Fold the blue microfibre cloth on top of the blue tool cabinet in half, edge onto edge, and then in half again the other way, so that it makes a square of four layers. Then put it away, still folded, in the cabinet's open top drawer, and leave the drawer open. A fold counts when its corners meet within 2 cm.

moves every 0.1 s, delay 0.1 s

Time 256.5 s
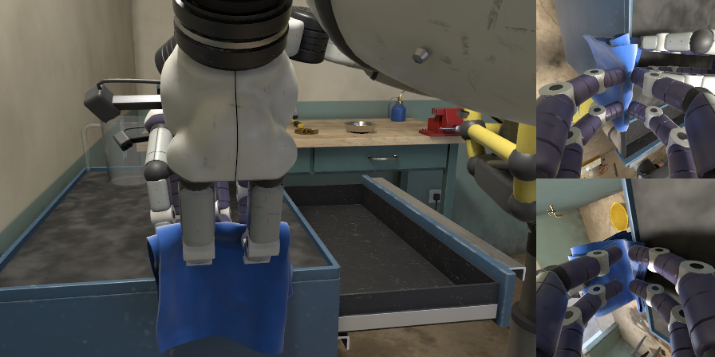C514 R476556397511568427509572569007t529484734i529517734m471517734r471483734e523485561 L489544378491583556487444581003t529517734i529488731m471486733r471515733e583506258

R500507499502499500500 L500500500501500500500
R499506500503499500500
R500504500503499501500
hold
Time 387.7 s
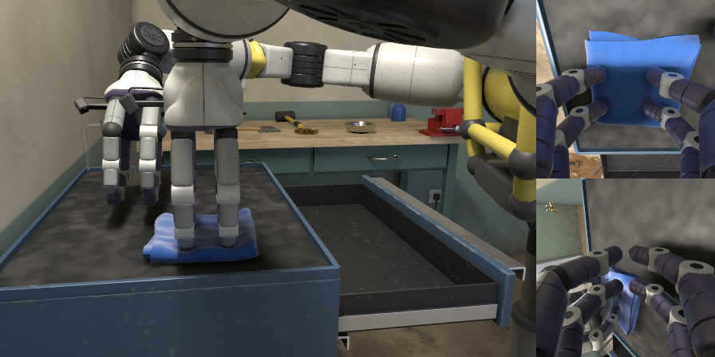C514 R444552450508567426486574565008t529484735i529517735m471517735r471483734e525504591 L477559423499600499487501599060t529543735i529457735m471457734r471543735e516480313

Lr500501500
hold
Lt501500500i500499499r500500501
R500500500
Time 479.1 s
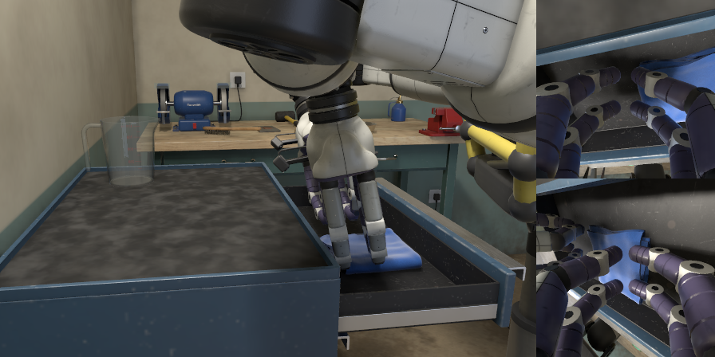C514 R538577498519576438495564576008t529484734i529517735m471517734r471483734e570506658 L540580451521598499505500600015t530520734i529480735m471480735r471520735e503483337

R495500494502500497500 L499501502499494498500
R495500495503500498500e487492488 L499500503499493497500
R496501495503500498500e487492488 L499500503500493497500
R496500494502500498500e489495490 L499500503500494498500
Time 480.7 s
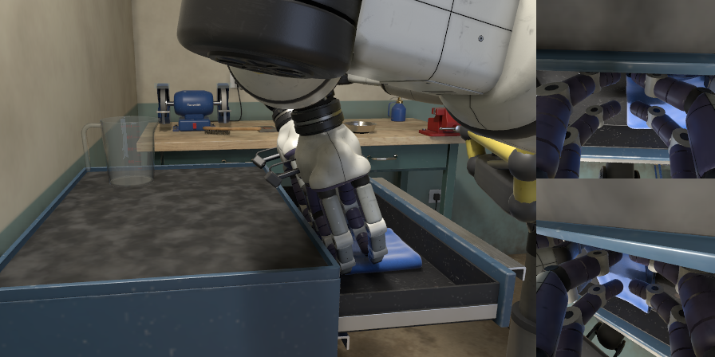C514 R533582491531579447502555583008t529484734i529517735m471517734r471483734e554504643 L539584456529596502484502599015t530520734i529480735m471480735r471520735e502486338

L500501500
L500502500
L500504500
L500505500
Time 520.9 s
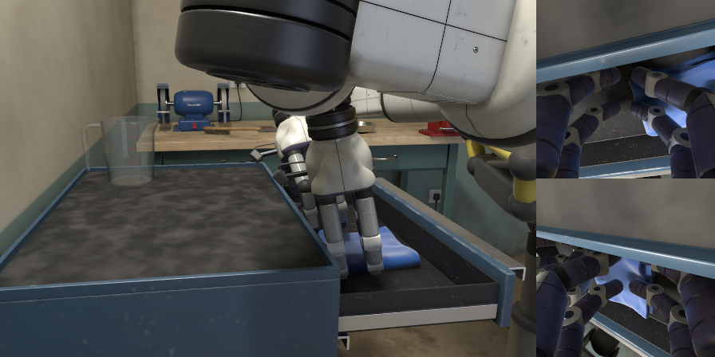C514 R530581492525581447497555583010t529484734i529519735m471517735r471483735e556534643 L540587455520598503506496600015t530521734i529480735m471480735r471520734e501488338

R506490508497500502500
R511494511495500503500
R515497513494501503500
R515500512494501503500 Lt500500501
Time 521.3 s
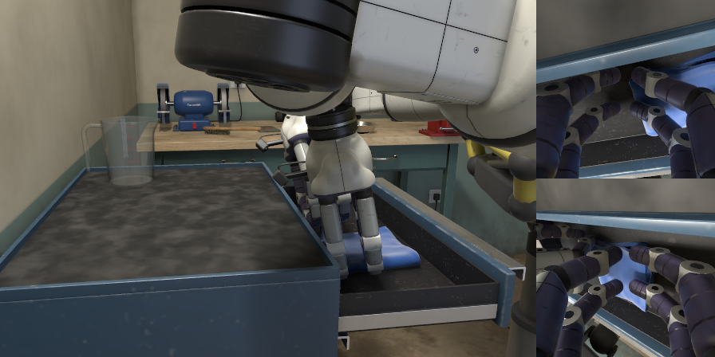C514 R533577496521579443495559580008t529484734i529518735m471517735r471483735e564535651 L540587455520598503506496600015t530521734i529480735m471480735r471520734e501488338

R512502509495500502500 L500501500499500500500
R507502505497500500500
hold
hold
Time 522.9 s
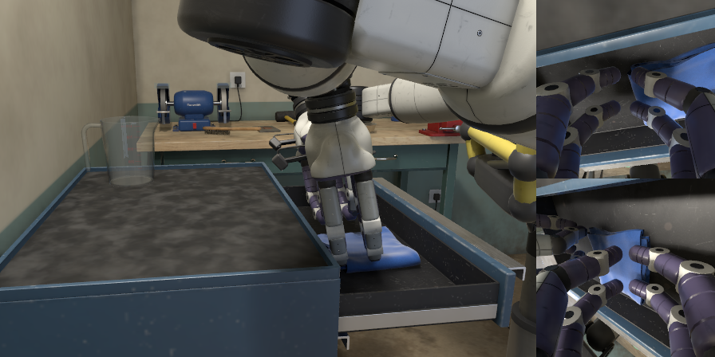C514 R537577499519576438494564577008t529484734i529518735m471517735r471483735e570537655 L539580456520598500506498600014t530520735i529480735m471480735r471520734e502482341

hold
hold
L501500500
R500498501 L501498501
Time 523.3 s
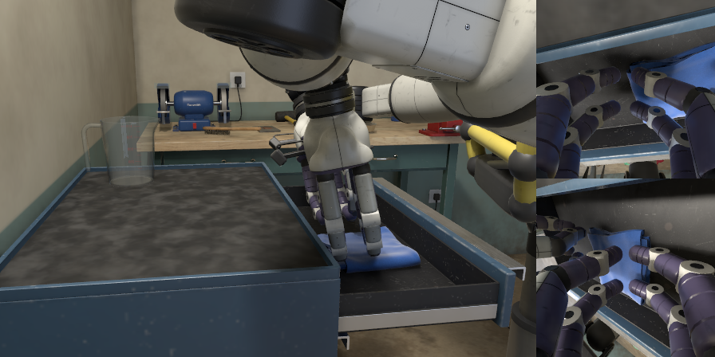C514 R537577499519576438494564577008t529484734i529518735m471517735r471483735e570537655 L539579456521598499506500600014t530520735i529480735m471480735r471520734e501482342

R500489501500500501500 L501489499500499502500
R500477503501499501500t500497500i500502500m500502500r500497500 L502478497500497504500t500503500i500498500m500498500r500502500
R500468505503499502500 L504468495500495506500
R498465507504499503500t500494500i500505500m500505500r500495500 L505466493500494507500t500505500i500495500m500495500r500505500e513469492
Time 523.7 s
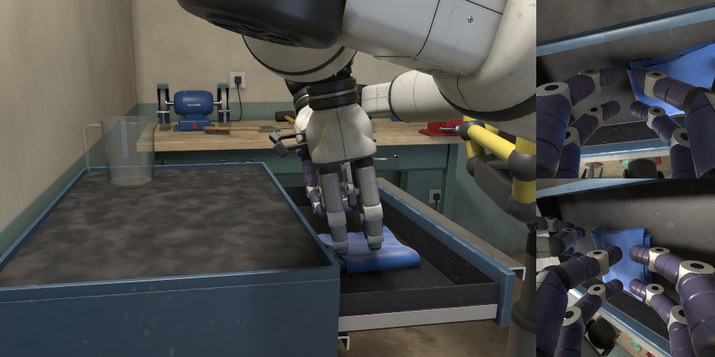C514 R537571500518577439493563577011t529482735i529518735m471518735r471482735e569532656 L540572456517599499503500600017t530521735i529479735m471479735r471521734e504476340

R495464512505500504500 L503464491500492508500e516465491
R493465518506499505500t500495500i500505500m500505500r500495500 L503463489499491508500t500505500i500494500m500495500r500505500e517466491
R490465522507499506500m500504500r500496500 L502463488498490507500m500496500r500504500e518468491
R487464524507499505500t500495500i500505500m500506500r500494500 L501463486498491506500t500505500i500495500m500495500r500505500e519471489
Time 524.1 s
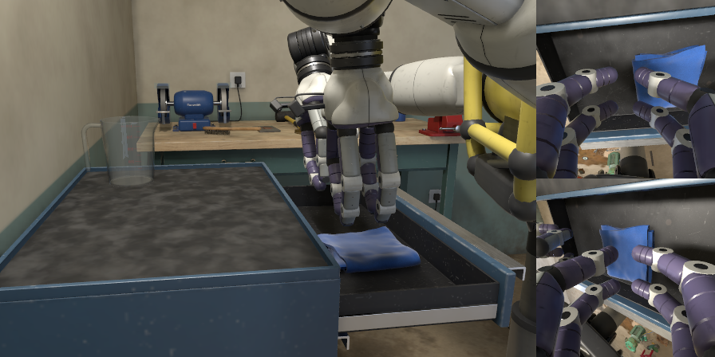C514 R535556506512582445489557582022t529476735i529523735m471523735r471477735e568521656 L541557452505600501491499600028t530527735i529474735m471474735r471526734e511461335

R485462523508499504500 L499461484499495503500i500496500m500496500r500504500e519478484
R484461521509499503500t500495500i500505500m500505500r500495500 L497461482499498501500t500505500i500495500m500495500r500505500
R484462518509500502500i500504500m500504500r500496500 L494464481i500496500m500496500r500504500
R484465517509500502500t500495500i500506500m500505500r500495500 L492466480t500505500i500495500m500495500r500505500
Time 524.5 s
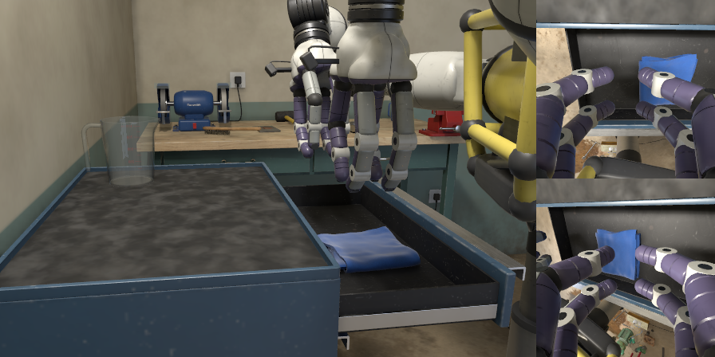C514 R528540516507588453485547587032t529471735i529528735m471529735r471471735e566508655 L540540444499600502483498599039t530532735i529468735m471468735r471532734e520454326

R485469515508500501500 L492470481i500496500m500496500r500504500
R485471513508500501500t500495500i500505500m500505500r500495500 L491472482t500505500i500495500m500495500r500505500
R486475511507500500500i500504500r500496500 L492477484i500496500m500496500r500504500e510496489
R490481508506500500500 L493483488r500503500e508495493
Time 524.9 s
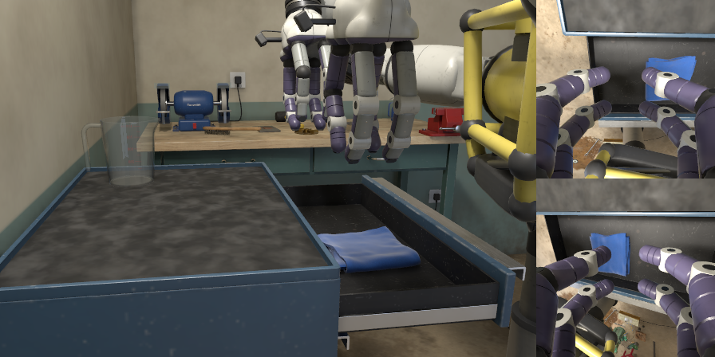C514 R522527523506592462485538591044t529465735i529534735m471534735r471466735e563498651 L536528437500600502484498599049t530538735i529463735m471463735r471537734e525454318

R494490504 L496491493
Lr500501500
hold
hold
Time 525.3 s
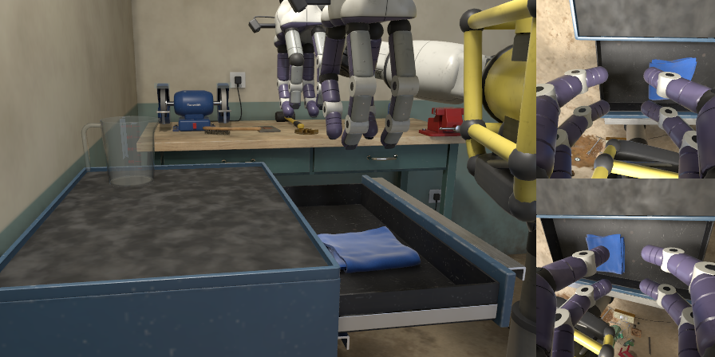C514 R520523525506594466485534593047t529464735i529536735m471536735r471464735e561496649 L535524434500600501484499599052t530539735i529461735m471461735r471539735e526454317

R500500500
hold
hold
hold
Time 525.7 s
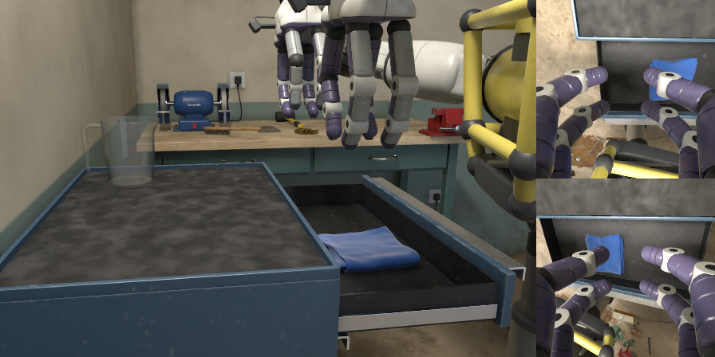C514 R520523525506594466485534593047t529464735i529536735m471536735r471464735e561496649 L535524434500600500484500599052t530539735i529461735m471461735r471539735e526453317

hold
hold
hold
hold
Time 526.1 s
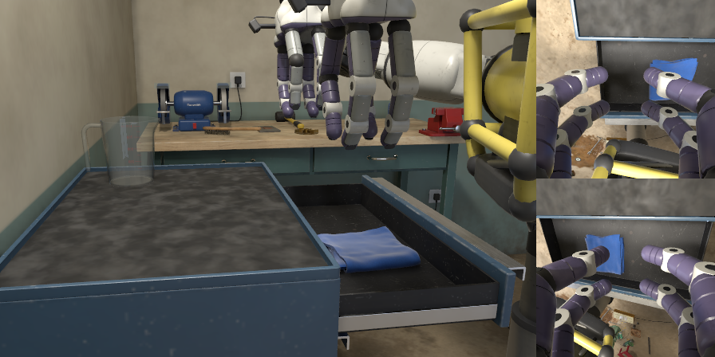C514 R520523525506594466485534593047t529464735i529536735m471536735r471464735e561496649 L535524434500600500484500599052t530539735i529461735m471461735r471539735e526453317

hold
hold
hold
hold
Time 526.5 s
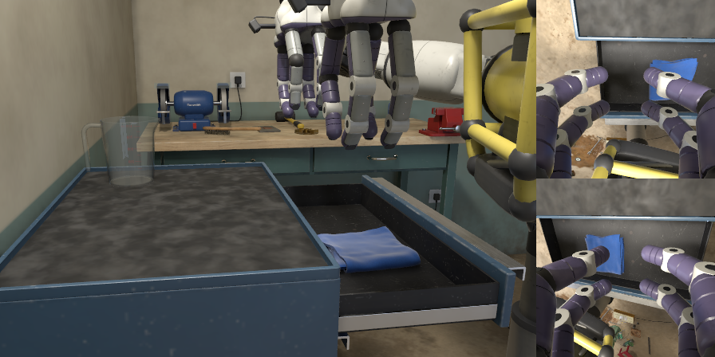C514 R520523525506594466485534593047t529464735i529536735m471536735r471464735e561496649 L535524434500600500484500599052t530539735i529461735m471461735r471539735e526453317

done
